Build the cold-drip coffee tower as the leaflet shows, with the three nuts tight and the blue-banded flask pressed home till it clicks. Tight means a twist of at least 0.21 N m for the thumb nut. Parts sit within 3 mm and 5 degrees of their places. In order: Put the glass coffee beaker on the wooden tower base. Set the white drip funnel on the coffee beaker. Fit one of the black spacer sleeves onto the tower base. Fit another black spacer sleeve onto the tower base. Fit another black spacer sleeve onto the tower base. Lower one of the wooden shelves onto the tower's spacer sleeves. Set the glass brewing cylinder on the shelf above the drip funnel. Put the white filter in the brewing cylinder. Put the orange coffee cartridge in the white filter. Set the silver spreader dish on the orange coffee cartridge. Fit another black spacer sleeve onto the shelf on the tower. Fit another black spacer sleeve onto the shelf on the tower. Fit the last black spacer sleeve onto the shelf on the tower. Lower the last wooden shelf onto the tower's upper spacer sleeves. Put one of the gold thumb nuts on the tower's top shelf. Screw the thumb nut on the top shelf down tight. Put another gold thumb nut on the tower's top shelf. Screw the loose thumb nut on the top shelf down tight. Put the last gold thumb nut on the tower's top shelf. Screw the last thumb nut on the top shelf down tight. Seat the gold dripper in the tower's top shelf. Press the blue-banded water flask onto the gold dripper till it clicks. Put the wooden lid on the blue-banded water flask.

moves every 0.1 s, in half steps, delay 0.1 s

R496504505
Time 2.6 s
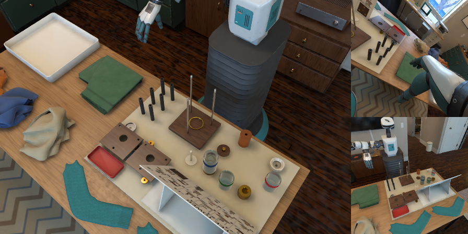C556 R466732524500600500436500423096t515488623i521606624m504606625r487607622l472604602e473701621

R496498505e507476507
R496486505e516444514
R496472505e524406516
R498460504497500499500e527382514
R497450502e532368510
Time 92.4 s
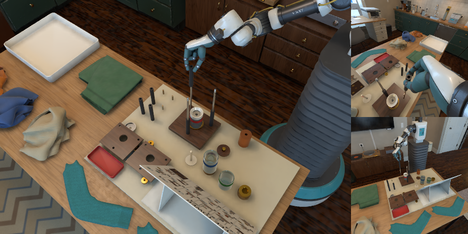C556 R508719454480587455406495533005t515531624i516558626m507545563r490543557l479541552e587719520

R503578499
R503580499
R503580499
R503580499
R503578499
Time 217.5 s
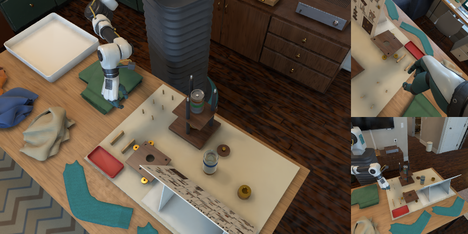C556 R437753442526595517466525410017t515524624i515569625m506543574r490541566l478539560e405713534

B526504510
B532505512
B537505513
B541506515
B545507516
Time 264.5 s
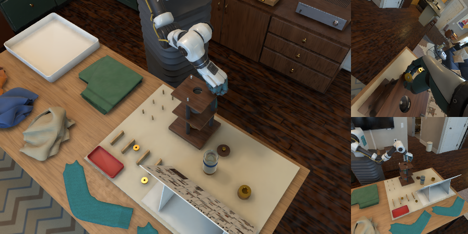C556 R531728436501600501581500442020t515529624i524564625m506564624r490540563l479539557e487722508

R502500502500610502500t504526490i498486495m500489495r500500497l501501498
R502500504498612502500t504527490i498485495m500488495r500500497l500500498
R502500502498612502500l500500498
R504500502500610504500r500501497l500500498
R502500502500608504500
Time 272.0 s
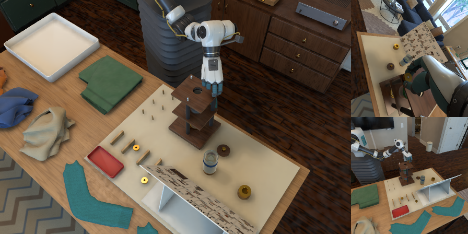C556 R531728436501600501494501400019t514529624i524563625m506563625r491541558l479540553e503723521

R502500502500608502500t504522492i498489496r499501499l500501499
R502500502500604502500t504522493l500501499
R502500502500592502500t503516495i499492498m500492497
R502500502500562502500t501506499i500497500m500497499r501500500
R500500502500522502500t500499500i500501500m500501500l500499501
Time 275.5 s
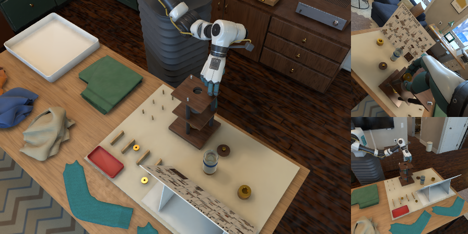C556 R531728436501600500454501411019t515529624i523564625m506563625r490541557l478541551e507719521

R500498502500590502500t503523492m500490496r500502499
R500498504500554502500
R500498504500518502500t504522492i498489496
hold
Rt504515496i498493498m500493498
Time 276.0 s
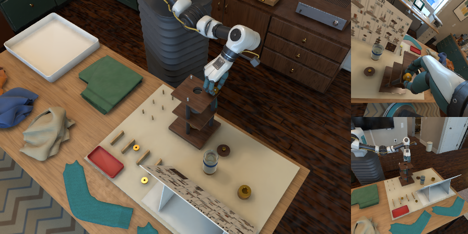C556 R531728436500600500416500445019t514529624i524563625m506563625r490543556l478542551e512705515

Ri498492498
Rm500493497
R500500502500504500500t501508498i499496499m500496498
R500500502500506500500t499500500i500500499m500500499
R502500502500484500500t499498500i500502500m500502500
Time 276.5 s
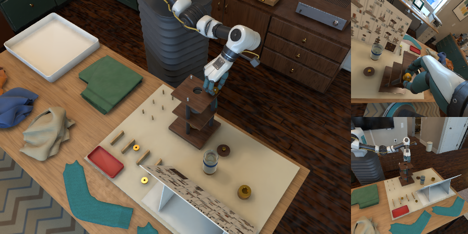C556 R531728436500600500415500447021t515528624i524564625m506564625r490543556l478542551e512705515

R502502502500444500500t500496500i500504500m500504500
R500502502500416498500i500504500m500504500
R500502504500400500500i500502500
R498502502500394500500i500501500m500502500r500499502l500499501
R498502502500392500500i500501500r500497503l501497503
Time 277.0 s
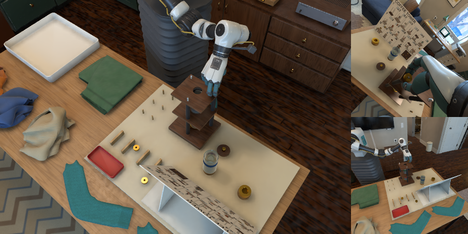C556 R531728436500600501464501407029t515524624i524569625m506569625r490543556l478542551e509717520

R500500502498390500500r500498506l500499504
R500500502498390500500r500499504l500499503
R500500502500390500500r500500503l500501504
R500502502500390500500r500500502l501499504
R500500504500388500500r500500502l501499504
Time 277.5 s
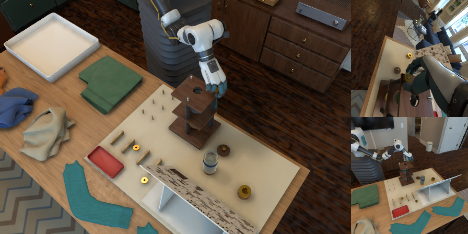C556 R531728436499600500558500419030t515524624i524569625m506570625r490540562l478540556e496725517

R500500504502388500500r500500502
R500500504502390498500t500505500i500496500m500495500r500500503
R500502504502394498500
R500500504502404500500i500496500m500495500r500500502
R500498504502436500500t500498500i500496500m500496500
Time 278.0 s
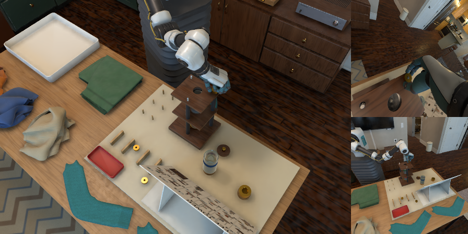C556 R531728436500600499600500504024t515527624i524566625m506565625r490540565l479539559e484715501

R500498504502480498500t500502500i499500500m500499500
R500500504500536500500t501515496i499495498m500495497r500500499l500500499
R498500504500580500500t502527491i498491497m500490495r500500497l500500497
R500500504500600500500t503531488i498486495m499487494l501500497
R502500504500608500500r500500497
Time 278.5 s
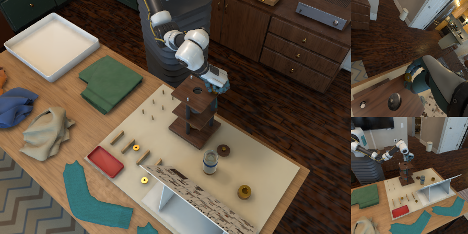C556 R531728436500600500599500485020t514530624i523565625m507564625r490540564l479539558e484715501

R504500502500610500500t505528489i498485495m499486494r500500497l501501497
R504500502500612500500
R502500502500612502500r500500497
R502500502500610502500r500500497l500500498
R502500502498610502500
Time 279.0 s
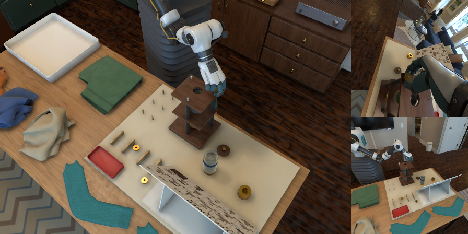C556 R531728436501600501541501409019t514530624i524564625m506563624r490540560l479540554e495725516

R502500502498610504500t505528489i498487496m500488495r500501498l500501498
R502500502500610504500
R502500502500610502500t505527490r499501498
R502500502500606502500t505526490i498488496r499501499l500501499
R502500502500600502500t505524492i498489497m500489496
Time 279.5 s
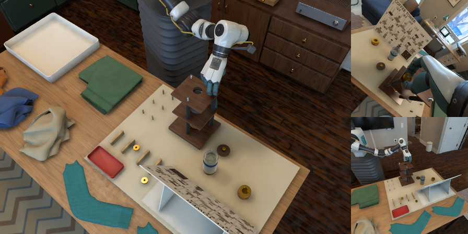C556 R531728436501600500446501416019t514530624i524564625m506563625r490541557l479541552e508717520

R500500502500576502500t502512497i499495498m500495498
R500500502500540502500t500499500i500501500m500499500r501500501l500499501
R500500502500492502500t501498500i500502500m500502500
R500500502500444500500t501496500i500504500m500504500
R500500504500412500500t501497500i500504500m500504500
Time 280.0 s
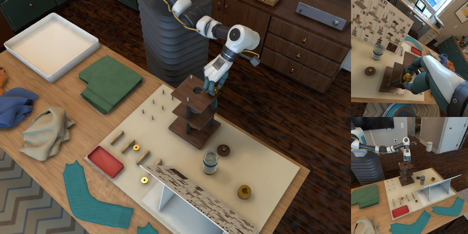C556 R531728436500600500421500438023t513527624i524565625m506565625r491541558l478541552e511706515

R500500504500398500500i500502500
R500500502500390500500t501498500i500501500r499499502l501500501
R498500502500388500500i500501500m500501500r499499504l501499504
R500500502500386500500l500499503
R500502502498388500500t501500500
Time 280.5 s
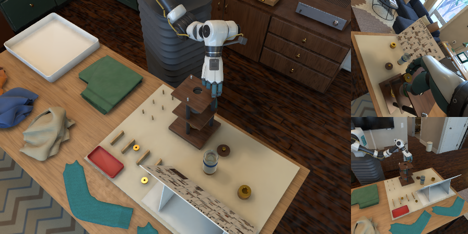C556 R531728436500600501506501400030t514524624i524569625m506569625r490540560l479540554e504722521

R500500502498388500500r500500502l500500502
R500502504500388500500r500500502
R500500504502386500500r500500502
R500500504502388500500r500500502l500500502
R500500502502388498500r500500502
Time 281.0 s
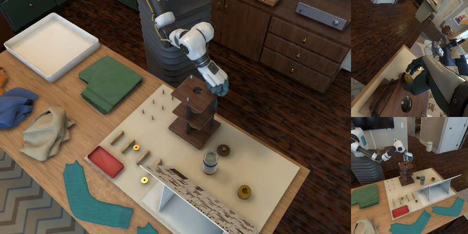C556 R531728436499600500589501454030t515524624i524569625m506569625r490540564l478540557e488723510

R500500502502394498500r500500502l500500502
R500498504502404498500
R500498504502438498500
hold
R498500504500496500500
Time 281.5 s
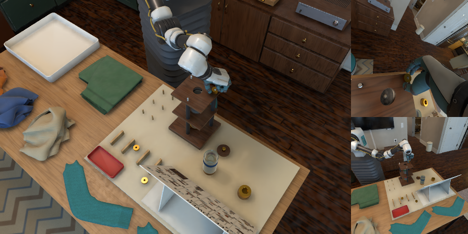C556 R531728436500600500596500529030t515524624i524569625m506569625r490540566l478539559e485706497

hold
hold
R500502504
R498502504t500504500i500497500m500496500
R498502504m500495500
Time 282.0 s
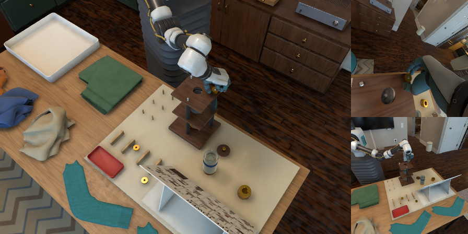C556 R531728436500600500596500529030t515524624i524569625m506569625r490540566l478539559e485706496

Rt500504500i500497500
Rt500504501i500497501m500501500
Ri500497501m500501500
Rt500499500i500496500
Rt501506498i499497499m500496499
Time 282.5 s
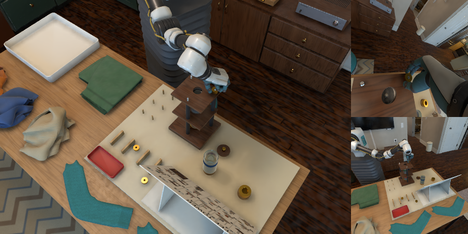C556 R530728436500600500596500529024t515528625i525565626m506568626r490540566l478539559e485706496

Rt502517494i498492497m500490496r500500498l501500498
Rt503528490i497487496m499486495r500500497
Ri498487495l501501497
R500500502500504500500r500500497
R500500502500528500500m500487495r500500497l501500498
R502500502500556502500t502525490i498487496l500500498
R502500504500572502500t502526490i497486496r500500497l500500498
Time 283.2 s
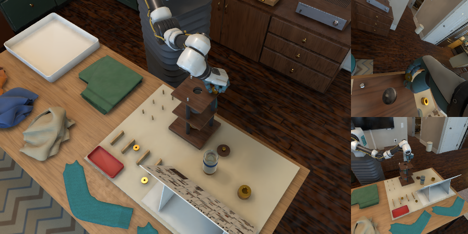C556 R530728436500600501598500521019t515531624i524564625m505565625r490540562l479540556e484708497

R502500504498578500500t504528488i497485495m500486494l500500498
R500500502498578500500r500501497l500501498
R500500500500576500500t505526490i498487496m500487495l500501498
R500500500500576500500t505522492i498489496m500488495r500501498l500501498
R500500500500576502500t506525490i497487495m500487494r500501498
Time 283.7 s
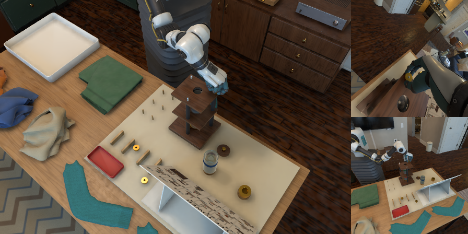C556 R530728436500600501589500455018t513531624i525563625m506566625r490541558l478541553e486722508

R500502500500578502500t507528489i497486495m500485494
R498500500498576502500r500501499
R498500500498558502500m499485494r499502499
R500500502500482500500t510529488
R498500502
